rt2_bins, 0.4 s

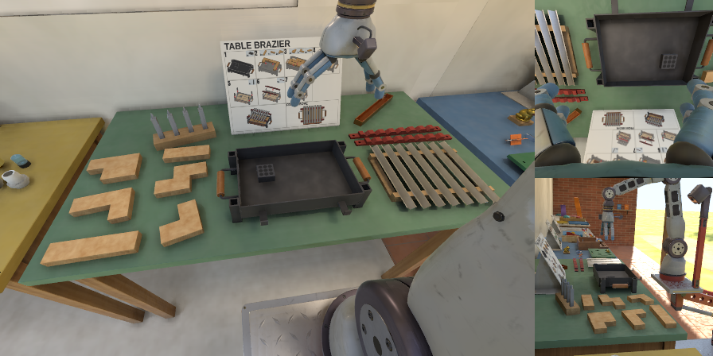R 725 -25 261, 0 -1 -100, 0 100 -1, 126, tips 18 -93 134, 18 91 136, -18 91 136, -18 -91 136. Base. Camera 308 179 503, 65 -9 -76, -14 -99 0

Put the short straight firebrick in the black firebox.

0 133 170 113 128 128 128 0 128 127 128 128 130 127 128 130 127 128 126 127 128 128 128
